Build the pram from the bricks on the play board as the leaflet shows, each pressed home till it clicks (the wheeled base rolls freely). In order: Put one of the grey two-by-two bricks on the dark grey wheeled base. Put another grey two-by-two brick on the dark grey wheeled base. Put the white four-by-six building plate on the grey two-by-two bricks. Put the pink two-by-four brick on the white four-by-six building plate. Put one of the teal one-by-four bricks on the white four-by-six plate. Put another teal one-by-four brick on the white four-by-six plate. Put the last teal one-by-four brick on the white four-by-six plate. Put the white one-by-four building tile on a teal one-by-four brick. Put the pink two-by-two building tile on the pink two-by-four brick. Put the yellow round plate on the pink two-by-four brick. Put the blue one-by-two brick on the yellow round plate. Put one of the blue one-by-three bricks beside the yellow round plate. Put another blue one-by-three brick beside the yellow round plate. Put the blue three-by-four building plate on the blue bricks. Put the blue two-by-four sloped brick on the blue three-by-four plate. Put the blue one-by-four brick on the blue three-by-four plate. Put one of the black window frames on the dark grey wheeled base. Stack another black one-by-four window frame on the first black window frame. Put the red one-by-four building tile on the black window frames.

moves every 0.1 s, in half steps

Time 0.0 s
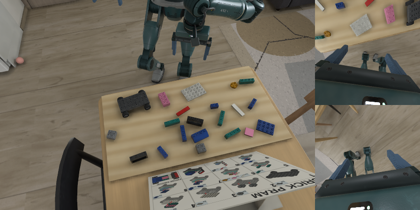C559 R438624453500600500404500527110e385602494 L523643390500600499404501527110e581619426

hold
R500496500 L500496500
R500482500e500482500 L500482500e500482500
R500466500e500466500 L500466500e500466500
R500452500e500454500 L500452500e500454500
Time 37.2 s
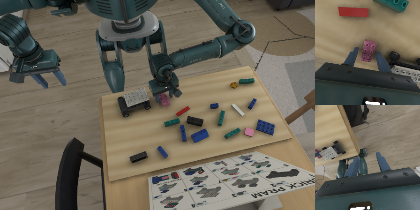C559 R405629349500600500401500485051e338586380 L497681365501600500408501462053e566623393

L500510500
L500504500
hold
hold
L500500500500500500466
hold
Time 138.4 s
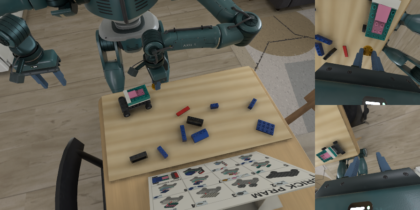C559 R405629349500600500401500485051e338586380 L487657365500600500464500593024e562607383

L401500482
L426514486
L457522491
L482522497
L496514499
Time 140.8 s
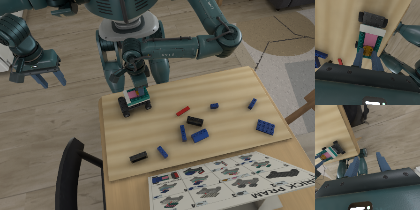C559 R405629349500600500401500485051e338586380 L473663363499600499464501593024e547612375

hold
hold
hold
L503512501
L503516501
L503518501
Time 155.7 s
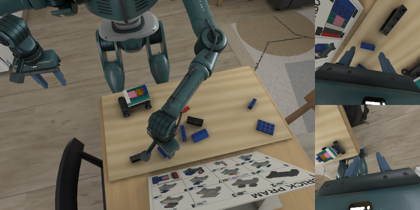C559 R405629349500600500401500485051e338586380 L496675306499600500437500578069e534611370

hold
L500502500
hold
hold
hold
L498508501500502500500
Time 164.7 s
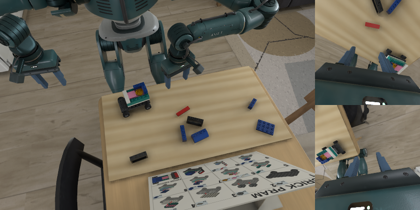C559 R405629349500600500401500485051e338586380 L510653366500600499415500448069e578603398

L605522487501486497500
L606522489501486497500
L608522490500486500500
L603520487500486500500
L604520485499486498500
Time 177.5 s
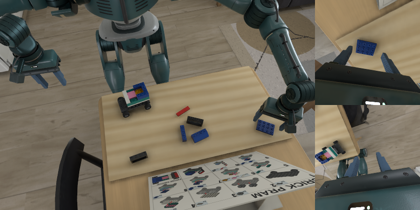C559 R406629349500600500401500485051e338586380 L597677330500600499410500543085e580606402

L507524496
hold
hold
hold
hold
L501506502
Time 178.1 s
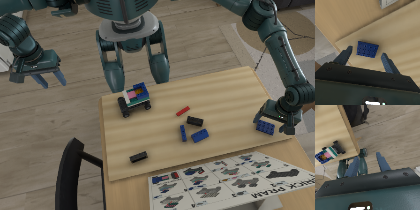C559 R405629349500600500401500485051e338586380 L597679329500600499410501544085e579607401

L503514501500496500500
L503522501
L500524500
L498518501
L499508498
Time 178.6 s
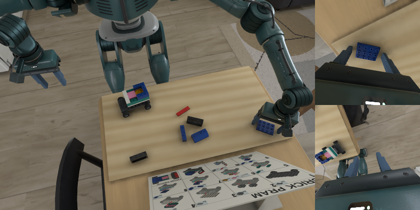C559 R405629349500600500401500485051e338586380 L598684330500600499409501542085e578609400

hold
L500500500
hold
L500500500500500500466
hold
hold
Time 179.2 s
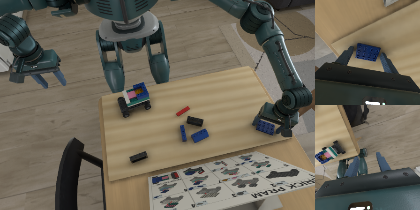C559 R405629349500600500401500485051e338586380 L598684330500600499409501542079e578610400

L500500500
hold
hold
hold
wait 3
L494484502
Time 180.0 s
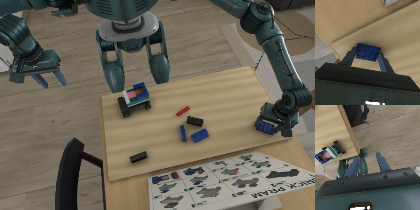C559 R405629349500600500401500485051e338586380 L597684330500600499409501542063e578610400

L483466506500502500500e516480518
L454454513500508500500e526468529
L425456520500514500500e528474535
L405462525503518501500e522482535
L399470527503518501500
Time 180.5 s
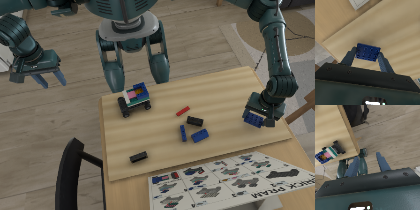C559 R405629349500600500401500485051e338586380 L580673334500600499414501552063e584604407

L397476525501518502500
L395476526501518502500
L394478530501520502500
L397478532500520500500
L395480532500518500500e496492489
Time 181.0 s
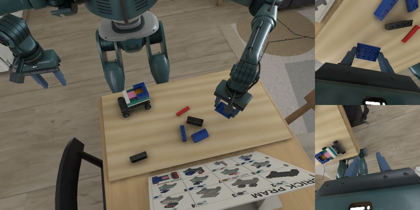C559 R405630349500600500401500485051e338586380 L553667342500600498424501565063e585603410

L396478530501518502500
L397478527503518501500
L396478524502520499500
L397480525500520500500
L399480527501518502500
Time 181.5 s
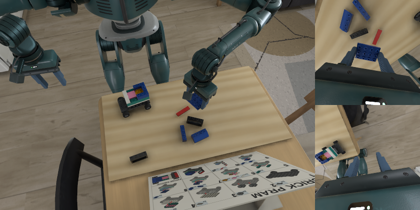C559 R405630349500600500401500485051e338586380 L525662350500600499437501578063e581602402

L397480527501518502500
L395478526500518500500
L396478528500518500500e451494440
L396478528501520502500
L398478529501520502500
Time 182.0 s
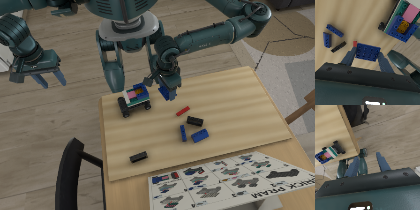C559 R405629349500600500401500485051e338586380 L498656357500600499451501587063e569602387

L398480529500518500500
L398488529500518500500
L407500524502516499500
L432514518501512502500
L461526511501506502500
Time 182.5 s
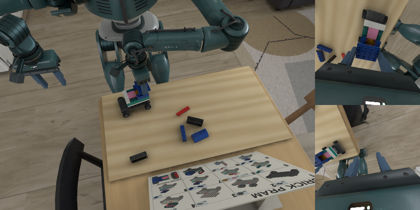C559 R405630349500600500401500485051e338586380 L476655363500600499463501593063e550604374

L485522505
L496514501
L500506500
L500504500
hold
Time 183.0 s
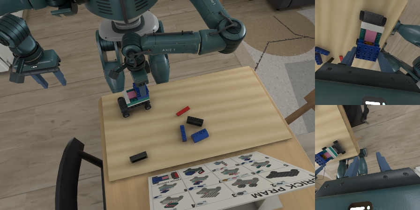C559 R405629349500600500401500485051e338586380 L474658364499600499464500593063e548606374

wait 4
L497502499
L495502497
L497504497
L499504498
L500504500
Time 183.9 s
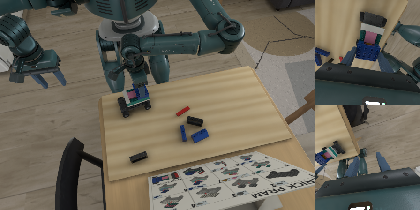C559 R405630349500600500401500485051e338586380 L473659363499600499464500593063e547606373

L500506500
L500510500
L500516500
hold
hold
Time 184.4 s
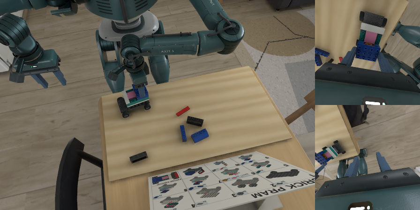C559 R405629349500600500401500485051e338586380 L473660363499600499464501593063e547607373

hold
hold
hold
L502518499
L503522501
L503524501
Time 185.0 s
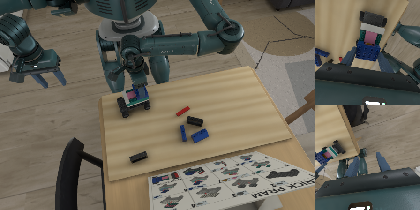C559 R405629349500600500401500485051e338586380 L473660363499600499464501593063e547607374

L503522501
L503524501
L503526501
hold
hold
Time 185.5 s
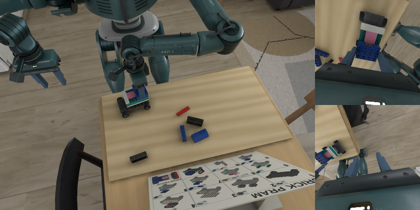C559 R405629349500600500401500485051e338586380 L473660363499600499464501593063e547607374

hold
hold
L504516501
L505506503
L504502501
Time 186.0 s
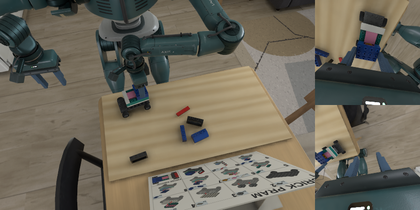C559 R405630349500600500401500485051e338586380 L473660363499600499464501593063e548607374

L502500499502500499514
L502500499501500497513
hold
L498500501500500500500
L500496500
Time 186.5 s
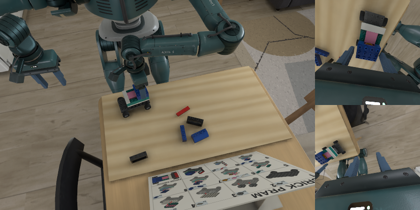C559 R405629349500600500401500485051e338586380 L473660363500600499464501593076e547607374

L504480499
L512462492500504500500
L536458474500520500500
L557464456500536500500
L573486447500548500500e552472525
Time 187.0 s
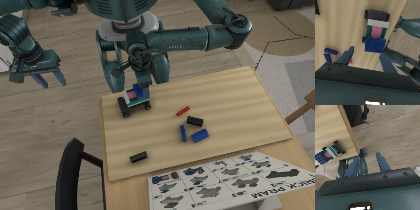C559 R405629349500600500401500485051e338586380 L480652358499600499477501597076e553602375

L577508447500554500500
L581520446500558500500
L583524443500558500500
L583526443500558500500
L583526443499558498500
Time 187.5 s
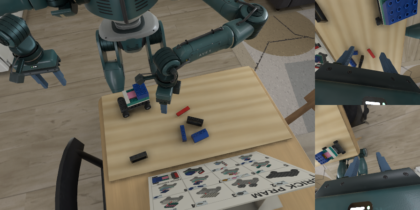C559 R405629349500600500401500485051e338586380 L499656345499600500523500597076e565600383

L580524442497558499500
L580524442498558501500
L580528442500558500500
L579536445499560498500
L569546448497560499500
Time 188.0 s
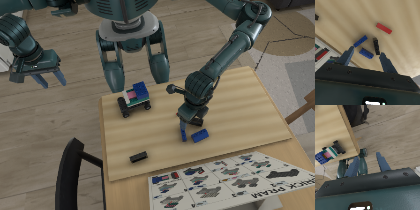C559 R405629349500600500401500485051e338586380 L523664328499600501573500568076e569602387

L559554455498554501500e492512496
L539554470500538500500
L518546484499522498500
L504530494
L499510498498502501500
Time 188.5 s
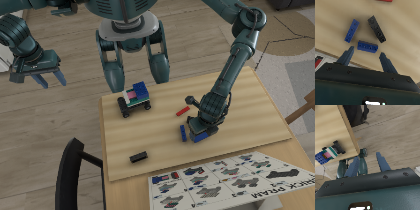C559 R405630349500600500401500485051e338586380 L532676321500600501590500544076e566606386

hold
hold
hold
L497502503500502500500
L496506506500504500500
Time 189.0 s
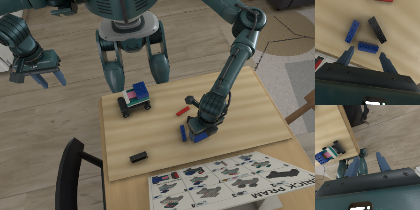C559 R405629349500600500401500485051e338585380 L531676321499600500590501543076e567606386

L495510504500504500500
L498512501
L500526500
L501538502
L500530500
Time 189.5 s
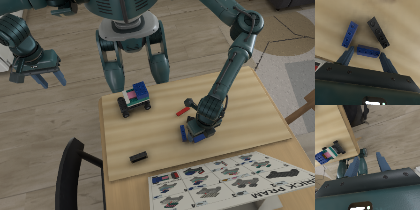C559 R405629349500600500401500485051e338585380 L531682322499600501591501542076e566609386

L500514500
L500504500
L500502500
L500500500500500500475
L500500500
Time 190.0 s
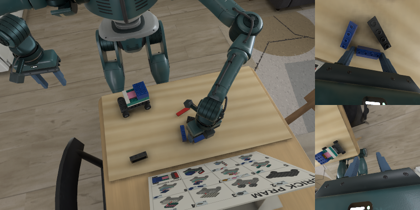C559 R405629349500600500401500485051e338585380 L531684322499600501591501542068e565610386

hold
hold
hold
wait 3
L500484500
L500462500500498500500
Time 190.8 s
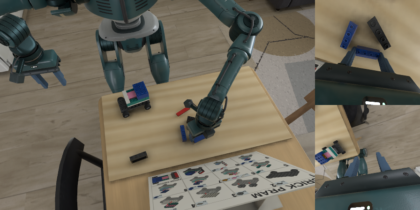C559 R405629349500600500401500485051e338586380 L531684322499600501591501542063e565609386

L495434504500486500500
L488414508500470500500
L480406515500458500500e512454498
L468410523502452499500
L450424535502450499500
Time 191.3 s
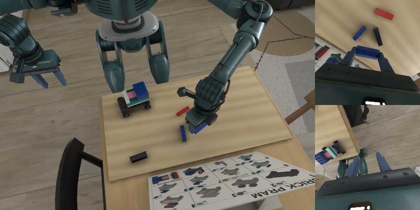C559 R405630349500600500401500485051e338586380 L528663324499600500578501562063e569599387

L437440546500448500500
L427460553500446500500
L423480553503448501500
L419492554503448501500
L417494557501448502500
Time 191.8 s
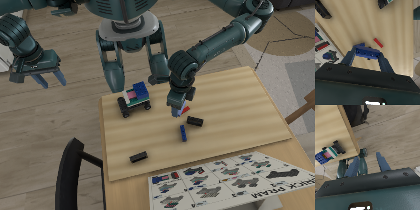C559 R405629349500600500401500485051e338586380 L508651338499600500537501593063e567597384

L416494559500446500500
L415494562500446500500e463502472
L417494563501446502500e459502471
L419494562501448502500e457502470
L423502559503448501500
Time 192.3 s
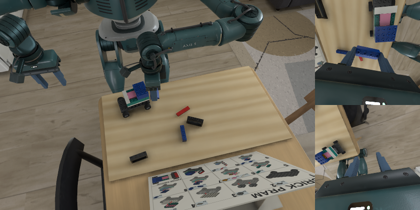C559 R405630349500600500401500485051e338586380 L486650355499600499489501599063e557598377

L429512553502452499500
L452522539500468500500
L473526521500484500500
L489522510501494502500
L497514503
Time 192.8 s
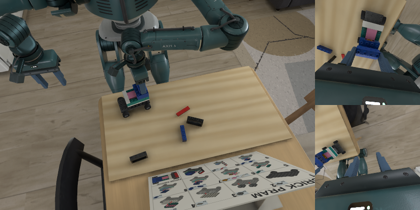C559 R405629349500600500401500485051e338586380 L474655364500600499464501593063e549602373

L501508502
L501506502
hold
hold
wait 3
L502502499
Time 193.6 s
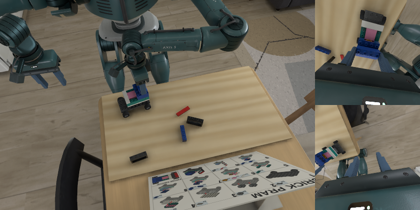C559 R405629349500600500401500485051e338586380 L474656364499600499464501593063e549603373

L502504499
L502508499
L500508500
L500510500
L501514502
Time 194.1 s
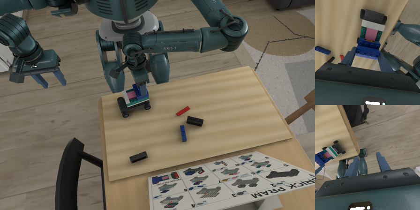C559 R405629349500600500401500485051e338586380 L475657364499600499464501593063e549604374

L501516502
hold
hold
hold
hold
L503508501
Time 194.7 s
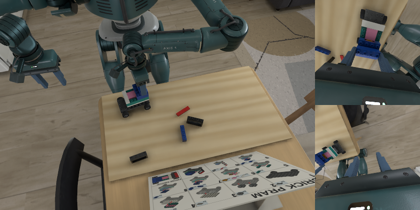C559 R405630349500600500401500485051e338586380 L475657364499600499464501593063e549604374

L503502501
L500498500
L500496500
hold
L501500502
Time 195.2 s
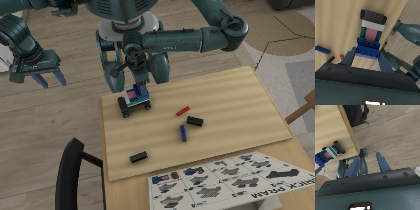C559 R405629349500600500401500485051e338586380 L475657364499600499464501593063e549604374

L501504502
L501506502
L500510500
L498514501
L500516500
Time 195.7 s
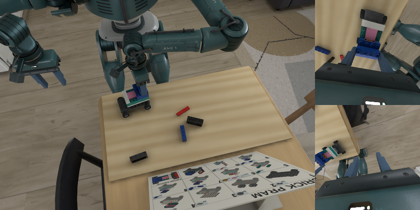C559 R405629349500600500401500485051e338586380 L475657364499600499464501593063e549604374

hold
hold
hold
hold
L503518501
